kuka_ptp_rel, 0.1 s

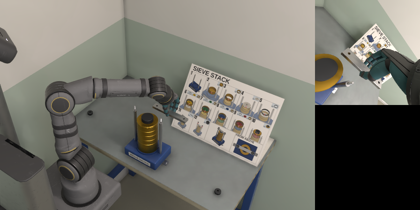R joints 84 -14 44 109 38 55 -52, 419 -155 244, 0 -1 -100, 100 -2 0, 19, tips 13 23 104, 18 55 105, 3 55 105. Torso joints 428. Base. Camera -506 -713 1207, 63 42 -65, 56 -83 1

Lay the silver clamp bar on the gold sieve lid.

PTP_REL {A1 -1.74, A2 -3.50, A3 -1.60, A4 2.01, A5 1.43, A6 1.23, A7 0.12}
GRIP(3.9)
SET_thumb({thumb_x 0.8, thumb_y -0.1, thumb_z 1.1})
